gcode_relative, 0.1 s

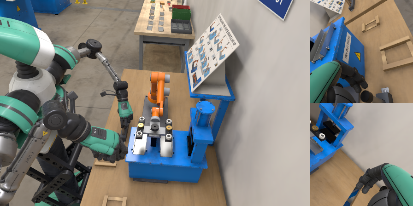R 400 -304 473, 1 0 -100, 98 20 1, 37, tips 15 21 124, 24 73 125, 7 73 126, -10 40 66, -21 39 60. L 346 161 130, -1 0 -100, -37 93 1, 26, tips 15 -26 124, 24 -68 126, 6 -68 126, -10 -40 66, -21 -39 59. Base. Camera 528 -671 1005, -1 77 -64, 100 6 6

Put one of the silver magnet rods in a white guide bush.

G4 P0
